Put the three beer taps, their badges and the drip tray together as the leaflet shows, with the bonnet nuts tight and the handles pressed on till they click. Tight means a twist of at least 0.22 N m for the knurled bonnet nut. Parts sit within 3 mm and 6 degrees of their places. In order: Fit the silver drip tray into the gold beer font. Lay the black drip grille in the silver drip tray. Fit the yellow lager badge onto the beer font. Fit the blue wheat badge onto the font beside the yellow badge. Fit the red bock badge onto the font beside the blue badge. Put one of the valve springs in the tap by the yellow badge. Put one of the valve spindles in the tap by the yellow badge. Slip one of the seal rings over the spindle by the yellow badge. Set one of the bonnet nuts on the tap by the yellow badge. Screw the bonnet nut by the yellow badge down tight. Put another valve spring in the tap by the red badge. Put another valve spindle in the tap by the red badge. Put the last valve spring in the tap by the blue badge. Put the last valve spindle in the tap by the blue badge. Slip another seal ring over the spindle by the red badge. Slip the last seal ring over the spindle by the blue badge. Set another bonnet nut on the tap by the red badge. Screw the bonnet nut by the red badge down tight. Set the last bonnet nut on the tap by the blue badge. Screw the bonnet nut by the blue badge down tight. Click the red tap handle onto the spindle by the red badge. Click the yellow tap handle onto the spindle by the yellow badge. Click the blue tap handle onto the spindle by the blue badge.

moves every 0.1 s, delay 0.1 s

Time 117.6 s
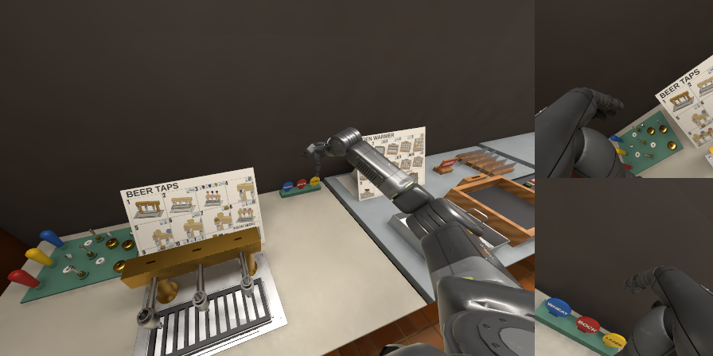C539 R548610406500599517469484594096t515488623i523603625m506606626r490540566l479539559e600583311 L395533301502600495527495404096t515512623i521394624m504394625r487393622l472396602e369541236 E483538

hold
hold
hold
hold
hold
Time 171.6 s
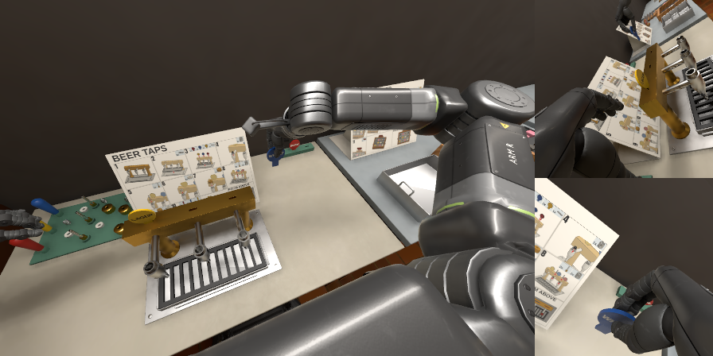C550 R509589347505600506467496594000t515538624i524553625m506553625r490543556l478542551e597543322 L382589282523596518425529441096t515512623i521394624m504394625r487393622l472396602e373550184 E480549

R462494465e450486520
R458495466 Le500499500
R457496469
R457495471
R457498473
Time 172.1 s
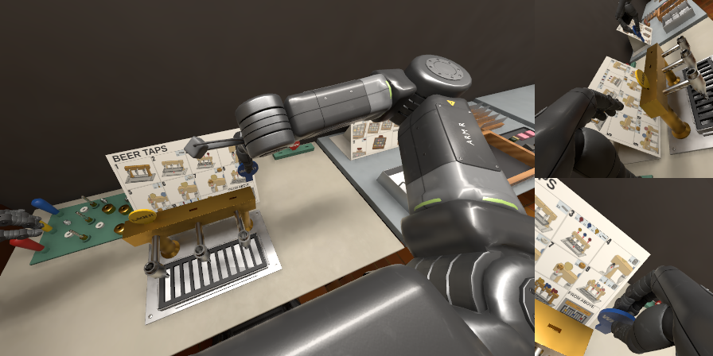C550 R487587328505600506467496594000t515538624i524553625m505553625r490543556l478542551e573537332 L382589282523596518425529441096t515512623i521394624m504394625r487393622l472396602e373550184 E480549

R456499476
R454501478
R452505479
R453507481e443500491
R460509483
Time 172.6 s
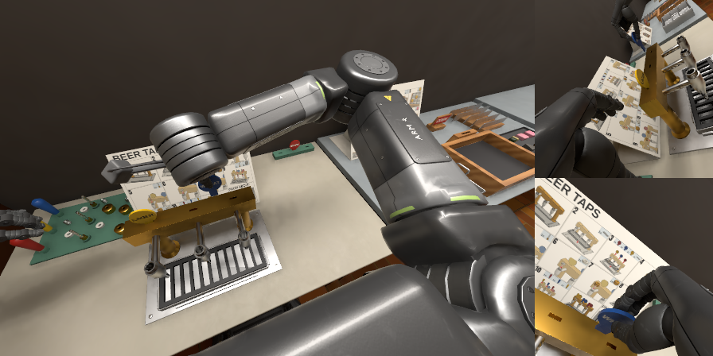C550 R464587317505600505467497594000t515538624i524553625m505553625r490543556l478542551e544536333 L382589282523596518425529441096t515512623i521394624m504394625r487393622l472396602e373550184 E480549

R470509487
R481511491
R489513495
R496509498
hold
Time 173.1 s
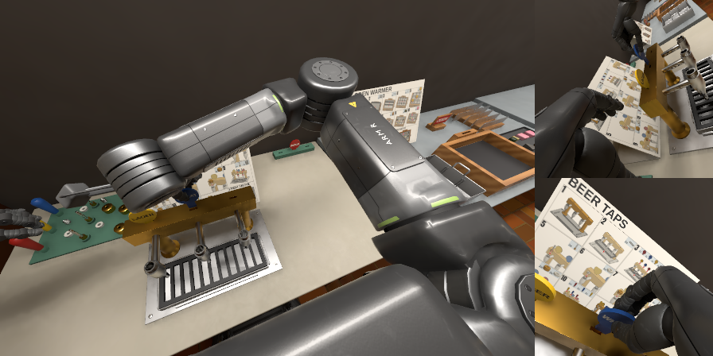C550 R452593312505600505467497594000t515538624i524553625m505553625r490543556l478542551e528537330 L382589282523596518425529441096t515512623i521394624m504394625r487393622l472396602e373550184 E480549

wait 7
R502500500
R502501500500499500500
R501502500
R501503500500499500500
R501503500500499500500i497491496
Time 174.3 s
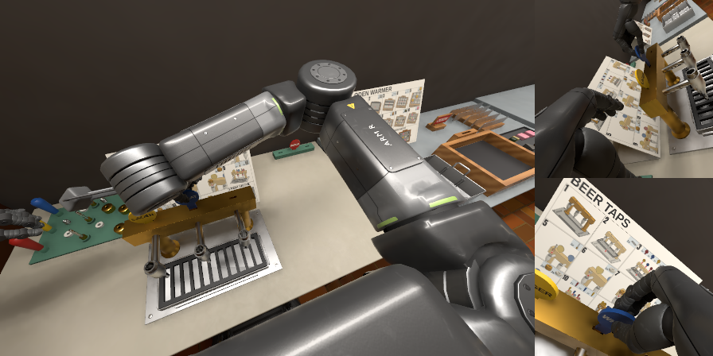C550 R452594312505600505466497594000t515538624i524553625m505553625r490543556l478542551e528538330 L382589282523596518425529441096t515512623i521394624m504394625r487393622l472396602e373550184 E480549

R501503500
R501502500
R501502500
R501503500
R502503500
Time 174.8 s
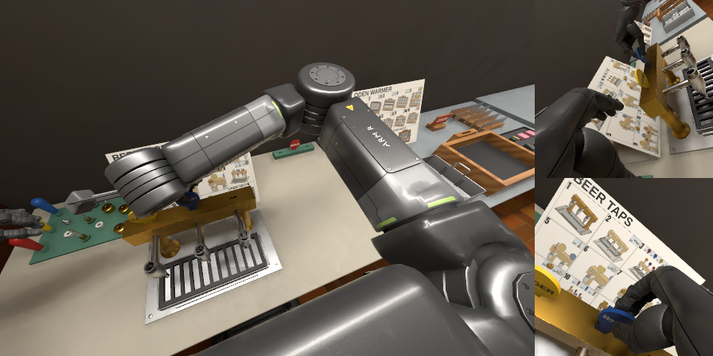C550 R452595312505600505465497594000t515538624i523553625m505553625r490543556l478542551e528539330 L382589282523596518425529441096t515512623i521394624m504394625r487393622l472396602e373550184 E480549

R502503500
R501503500
R501503500
R501503500
R501503501
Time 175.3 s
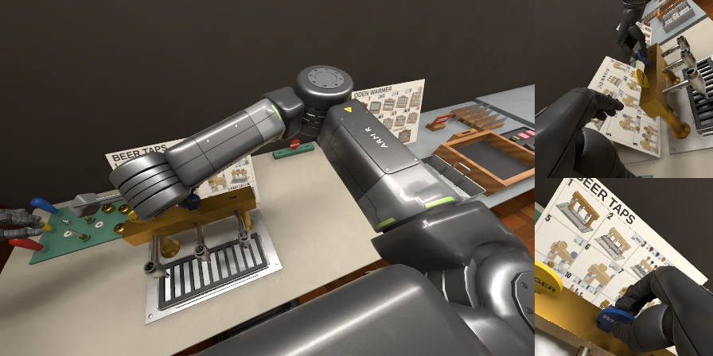C550 R452597312505600505465497594000t515538624i523553625m505553625r490543556l478542551e527541330 L382589282523596518425529441096t515512623i521394624m504394625r487393622l472396602e373550184 E480549

R501503501
R502503500
R502503500
R502503500
R501502500
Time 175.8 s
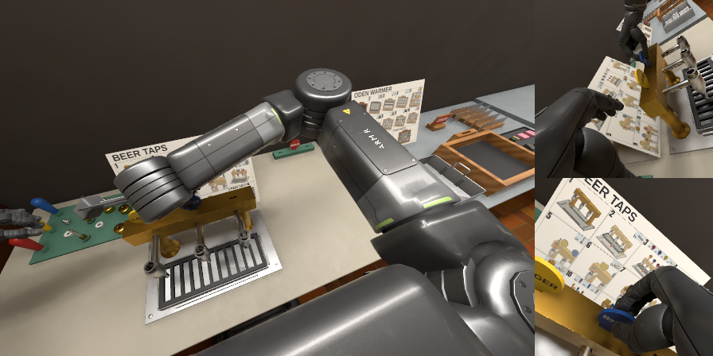C550 R453599312505600505465497594000t515538624i523553625m505553625r490543556l478542551e527542330 L382589282523596518425529441096t515512623i521394624m504394625r487393622l472396602e373550184 E480549

R501503500
hold
R501499500
R502499500
hold
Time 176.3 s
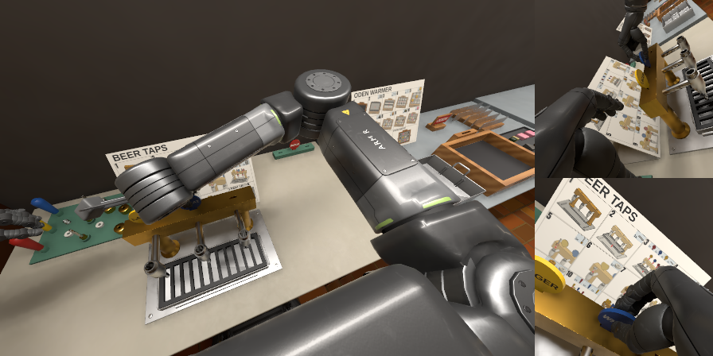C550 R452599312505600505465497594000t515538624i523553625m505553625r490543556l478542551e527542331 L382589282523596518425529441096t515512623i521394624m504394625r487393622l472396602e373550184 E480549

hold
hold
Rt502515494
Rt501513496i498493497m500494497
Rt501505499i499497499m500498499
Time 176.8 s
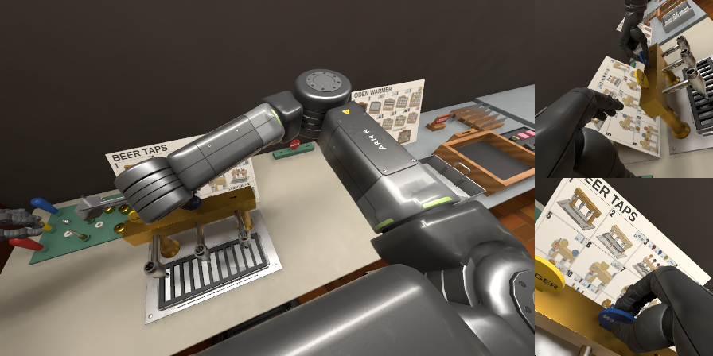C550 R452599312505600505465497594000t515538624i523553625m506553625r490543556l478542551e527542331 L382589282523596518425529441096t515512623i521394624m504394625r487393622l472396602e373550184 E480549

R501499500t500499500i500501500m500501500
Rm500501500
Rt500498500i500502500m500502500
R501499501t500498500i500502500m500502500
Rt500495500i500506500m500506500r500500501l500500501
Rt500490500i500512500m500511500r500498504l500499504
Rt500493500m500510500r500499503l501497504
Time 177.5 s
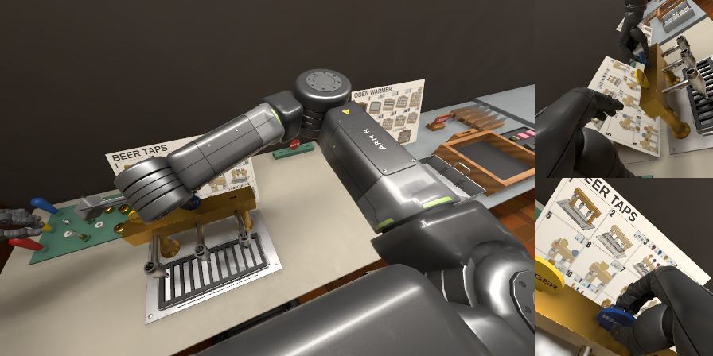C550 R452599312505600505465497594008t515534624i523557625m506557625r490543556l478542551e527542330 L382589282523596518425529441096t515512623i521394624m504394625r487393622l472396602e373550184 E480549

Rr500498506l500499504
Rr500500504l500500503
Rm501501500r500500504l500500503
Rt500499500r500500502
Rr500500502l501500502
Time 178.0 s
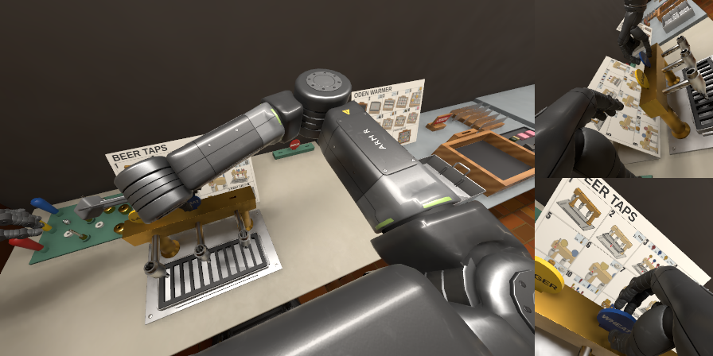C550 R452599312505600505465497594025t515527624i523567625m506567625r490541564l478539557e527542330 L382589282523596518425529441096t515512623i521394624m504394625r487393622l472396602e373550184 E480549

hold
Rr500500501
Rr500499501l500499501
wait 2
R507493502
R514485504500499501500
R523478508
R530477510500499501500
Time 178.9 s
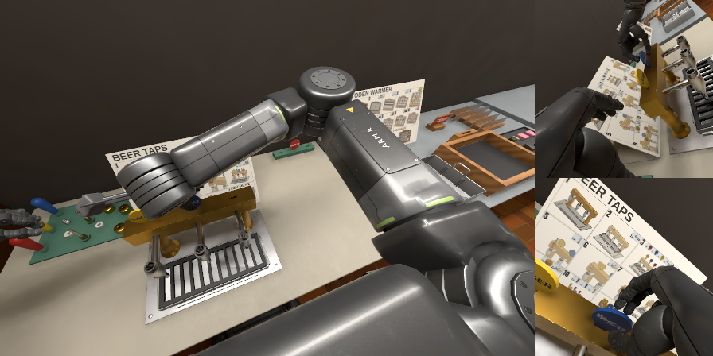C550 R455597313505600505465497594026t515526624i523567625m507567625r490540566l479539560e530541331 L382589282523596518425530441096t515512623i521394624m504394625r487393622l472396602e373550184 E480549

R538481513500499501500
R543487516e548493506
R546492520
R546495524
R546497525
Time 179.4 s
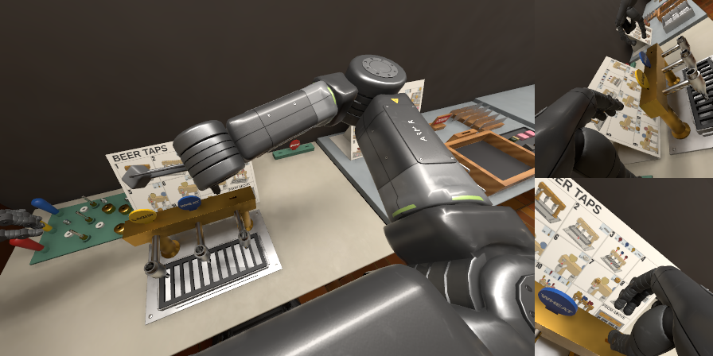C550 R472589319503600506464496593026t515526624i523567625m507567625r490540566l479539560e552538334 L382589282523596518425530441096t515512623i521394624m504394625r487393622l472396602e373550184 E480549

R545498526
R543499527e557504489
R541502529
R540504533
R539506536
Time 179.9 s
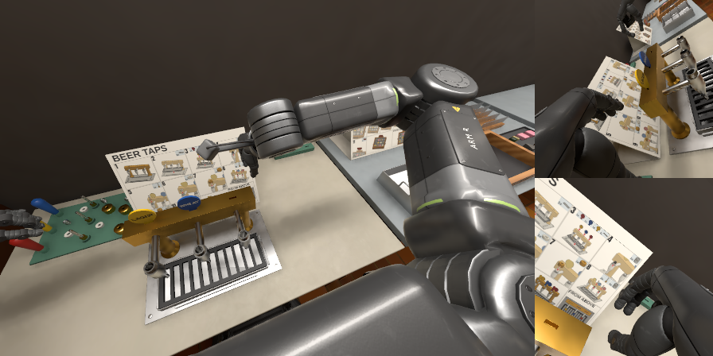C550 R493589332503600505464496593026t515526624i523567625m507567625r490540566l479539560e580540330 L382589282523596518425530441096t515512623i521394624m504394625r487393622l472396602e373550184 E480549

R537509538
R535512539
R531513540e530509482
R529514541
R527513541
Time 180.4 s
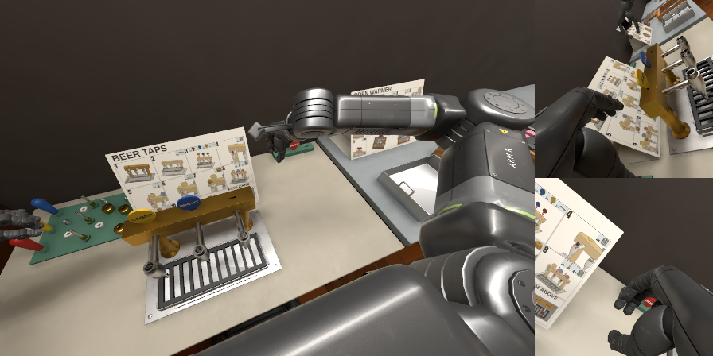C550 R511593351503600505464496593026t515526624i523567625m507567625r490540566l479539560e600546320 L382589282523596518425530441096t515512623i521394624m504394625r487393622l472396602e373550184 E480549

R527513541
R526513541
R526514542
R524515543e504503497
R523517544
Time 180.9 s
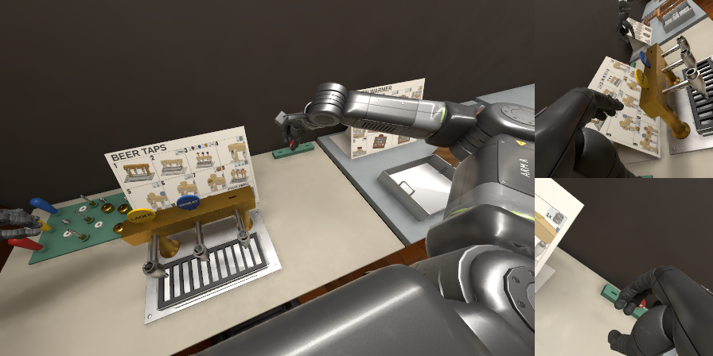C550 R524600371503600505464497593026t515526624i523567625m507567625r490540566l479539560e607550315 L382588282523596518425529441096t515512623i521394624m504394625r487393622l472396602e373549184 E480549

R521518544
R519520544
R517520545
R515520546
R512522545
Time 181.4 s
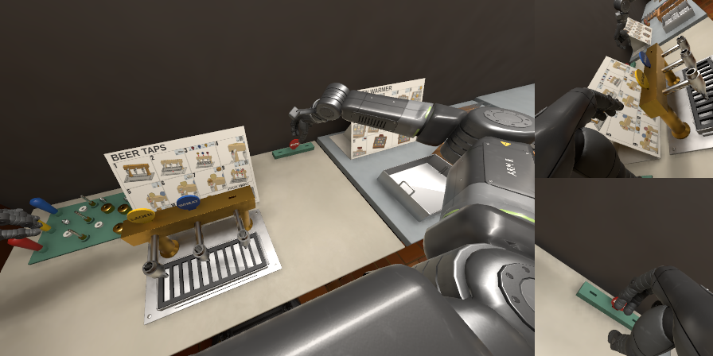C550 R534609392503600505464497593026t515526624i523567625m507567625r490540566l479539560e604552318 L382588282523596518425529441096t515512623i521394624m504394625r487393622l472396602e373549184 E480549

R509523542
R505526540e472510516
R503528538
R501529532
R500528525
